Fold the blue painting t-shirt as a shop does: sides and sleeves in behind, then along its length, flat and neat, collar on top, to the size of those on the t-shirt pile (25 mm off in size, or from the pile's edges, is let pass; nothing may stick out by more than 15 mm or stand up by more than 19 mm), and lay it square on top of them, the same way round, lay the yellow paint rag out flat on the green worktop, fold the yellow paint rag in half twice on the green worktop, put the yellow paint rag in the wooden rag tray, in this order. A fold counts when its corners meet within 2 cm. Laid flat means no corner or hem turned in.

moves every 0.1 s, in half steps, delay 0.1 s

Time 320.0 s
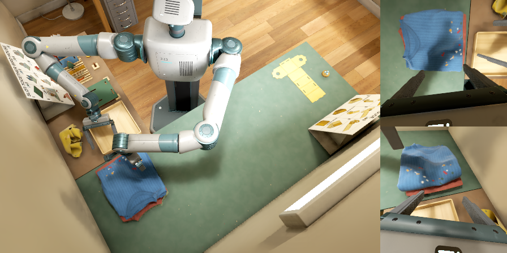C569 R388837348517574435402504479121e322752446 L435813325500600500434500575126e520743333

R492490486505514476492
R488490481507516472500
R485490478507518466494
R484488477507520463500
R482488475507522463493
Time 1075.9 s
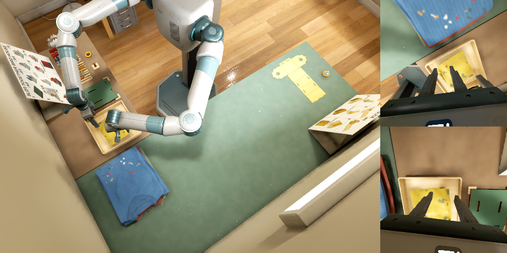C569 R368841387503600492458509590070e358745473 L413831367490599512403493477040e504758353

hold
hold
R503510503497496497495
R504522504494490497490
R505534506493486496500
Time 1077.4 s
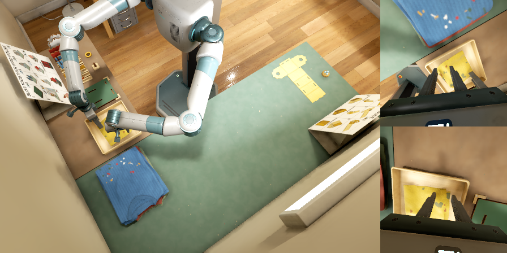C569 R369858388511598485444519581050e356758477 L413831367490599512403493477040e504759353

R503512503
R501508501
R503506500
R503502497
hold
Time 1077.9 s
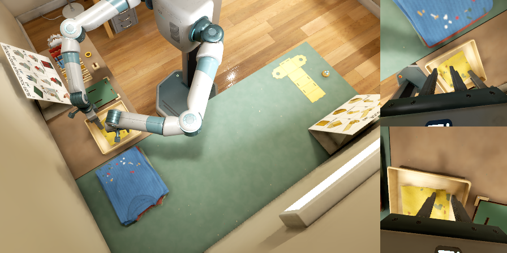C569 R369860387511598485444519581050e357760476 L413831367490599512403493477040e504759353

R503498497
R503498497
R504498496e510502488
R503498494
R503496494
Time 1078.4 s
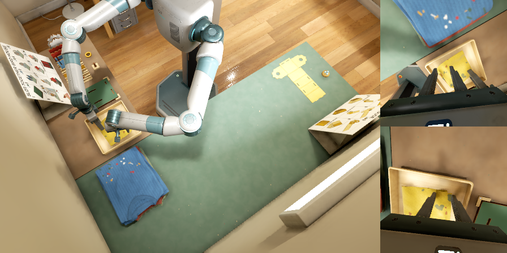C569 R370860386511598485444519581050e358759475 L413831367490599512403493477040e504759353

R503498494
R504498496
R504498496
R504498496
R504498496
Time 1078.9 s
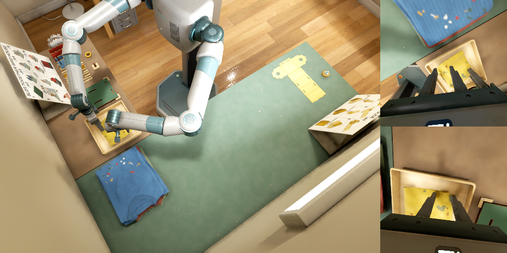C569 R370860385511598485444519581050e359760474 L413831367490599512403493477040e504759353

R504498499
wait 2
R501498501
R500498500
R501498499
R501498499
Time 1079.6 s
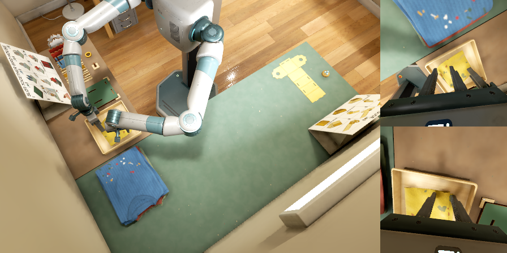C569 R371860384511598485444519581050e360760473 L413831367490599512403493477040e504759353

R503498497
hold
R503498500
hold
hold
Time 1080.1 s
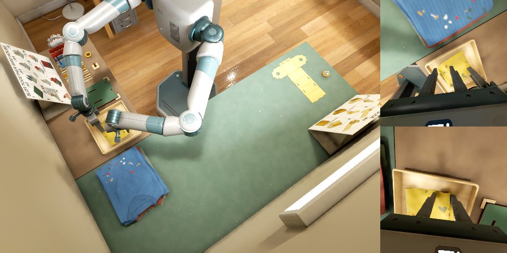C569 R371860383511598485444519581050e360760472 L413831367490599512403493477040e504759353

R500496503
R498492504
R498490504
R500490506
R500490506
R500488506497500500503
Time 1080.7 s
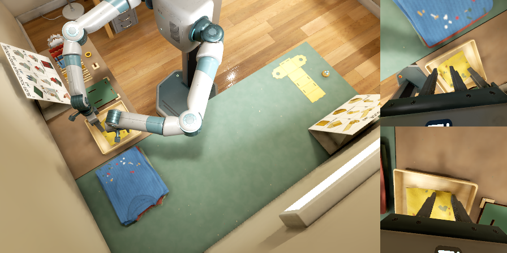C569 R371859384511598485444519581050e359759473 L413831367490599512403493477040e504759353

R498480507
R500472508
R500468508500500500500
R497466508503500500508
R494466508
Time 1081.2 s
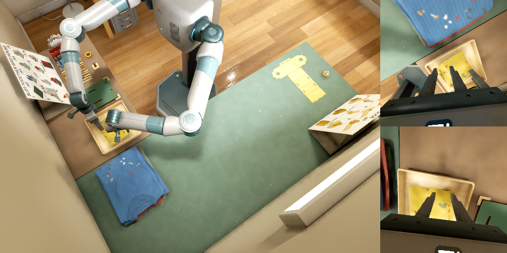C569 R370853385511598484444519581061e357756475 L413831367490599512403493477040e504759353

R494464508504500502507e503476494
R495462510503500503500
R495462510504500504506
R495462510504500504500
R495462510506500503506
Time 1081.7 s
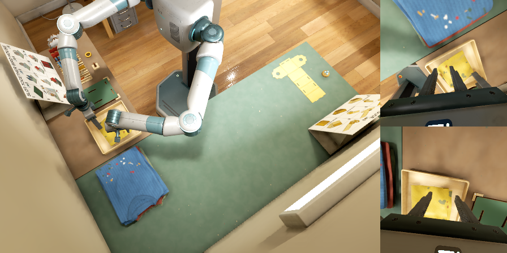C569 R369846386509599487444516581074e357750475 L413831367490599512403493477040e504759353

R497460508506500503500
R497460508
R498472507504500502500
hold
hold
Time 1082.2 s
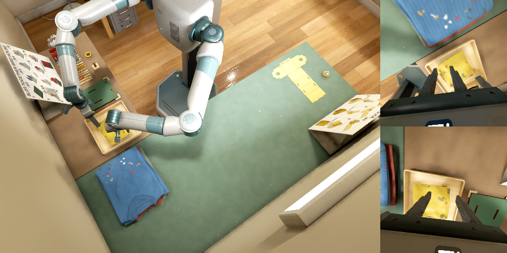C569 R368839387507599490443512581080e357746475 L413831367490599512403493477040e504759353

hold
R500498503499498501500
R499498501499494501505
R499496501497490500500
R497496500497486500500
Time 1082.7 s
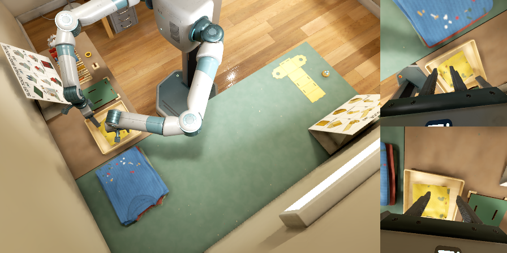C569 R368839387507599490441512580085e357746475 L413831367490599512403493477040e504759353

R499496501496480501500
R497498500493474501505
R497496500493468501500
R497496500493462501504e497510503
R497496500491458503500
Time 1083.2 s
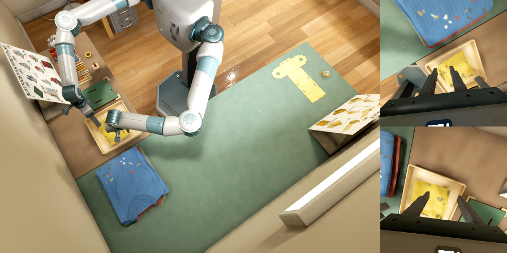C569 R367839386509599487426515566094e356747477 L413831367490599512403493477040e504759353

R497496500490456501504
R497496500490456501500
R496496498490456501505
R497496500490456501500
R497496500490456501504
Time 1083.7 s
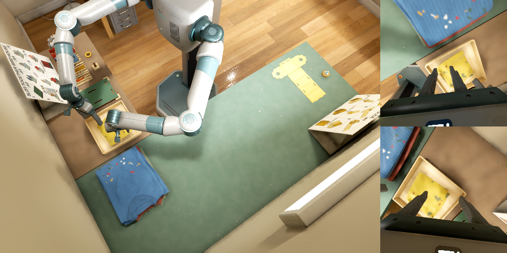C569 R366839386513598484409518537103e354750479 L413831367490599512403493477040e504759353

R497494500490456501500e500510500
R496494501491456503505
R496494498491456503500
R496496498490454501504
R497496500490454501500
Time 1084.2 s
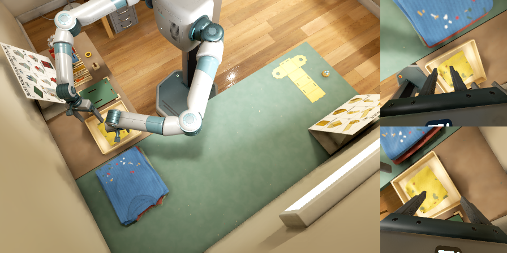C569 R366838385517597482402518503116e354751480 L413831367490599512403493477040e504758353

R497496500490456501504
R497496500490456501500
R497494500490456501504
R497494500491458503500
R497496500491462503500
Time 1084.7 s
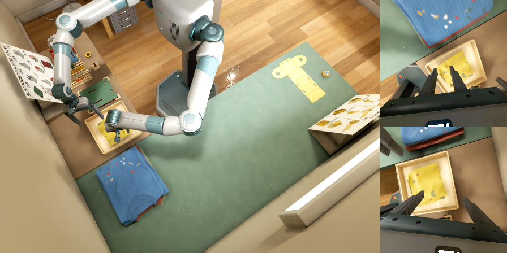C569 R364837385523596482406517469124e354755481 L413831367490599512403493477040e504758353

R497498500493468501500
R499498501494474500504
R499496501496478501500
R499494501496482501500
hold
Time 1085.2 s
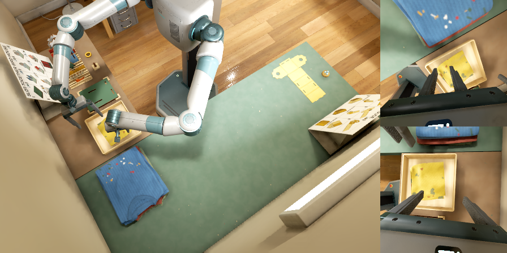C569 R364837384526595483415514449128e354757480 L413831367490599512403493477040e504758353

R501498501499492501500
R503498503
hold
hold
R500498503
hold
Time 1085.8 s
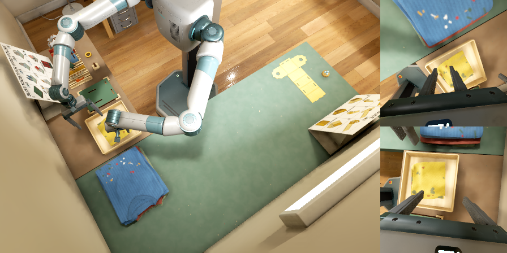C569 R364837384526595484416513447128e355757479 L413831367490599512403493477040e504758353

hold
R505494506500502500500 L506496503500502500504
R512488510500504500500 L511492503500502500513
R521476519500508503500 L524484502499504499500
R530468529501510504500 L535474503499508499513
R542456540504514507500 L547466503497510497500
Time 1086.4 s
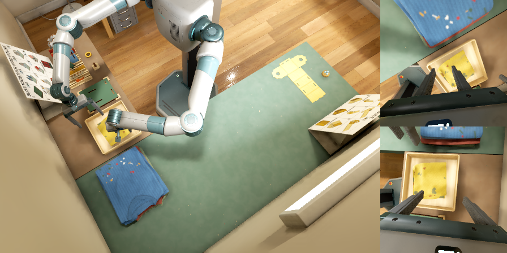C569 R367834386524596483414512451128e352754483 L416829367491599512402494479066e507757352

R551448548504518507500 L555460503497512497513
R559444552505520509500e481444529 L561456504499514496500e521486494
R560446553505520509500 L565454502499514496514e541474492
R563446553505520509500 L565454502499514496500
R562446552505520509500 L566454501499514496513
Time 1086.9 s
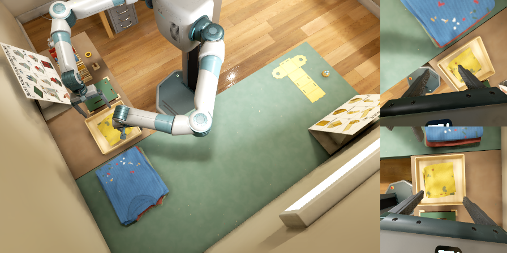C569 R379823397515597483407507464128e348743490 L428820367494599511401496489093e517752350

R562442552504520507500e500442508 L565454502499514496500
R560440553505520506500 L562454505499514496513
R559442552505520506500 L562456505499512496500
R558446550507520507500 L559458505497512494507
R548454543505516506500 L549462503499510496500
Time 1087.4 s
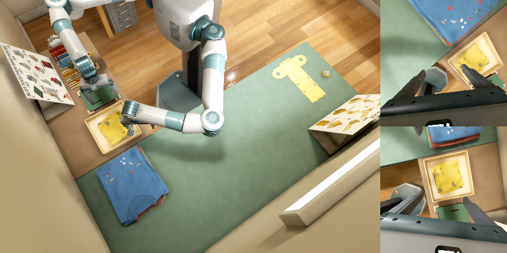C569 R391811407506599484402503479128e348730492 L442811367498600510400498499125e528746349

R540460537504514504500 L539468504499510496503
R527472526503510503500 L528476504
R519482518503506503500 L518484502499504499500
R512490510 L510490502
hold
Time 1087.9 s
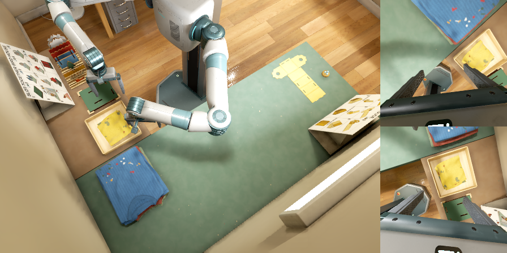C569 R397806412502599486401500486128e350724491 L448806367500600509400500503128e532744349

hold
hold
hold
hold
hold
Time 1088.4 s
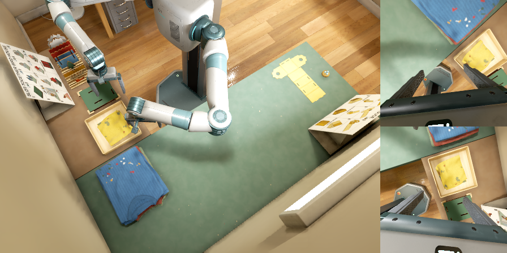C569 R398805412502599486401500486128e350724491 L448806367500600509400500503128e532744349

hold
hold
hold
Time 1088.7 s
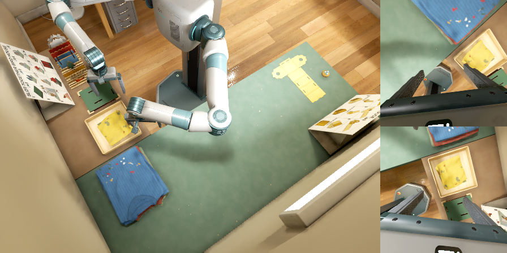C569 R398805412502599486401500486128e350724491 L448806367500600509400500503128e532744349

hold
hold
hold
hold
hold
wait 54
done
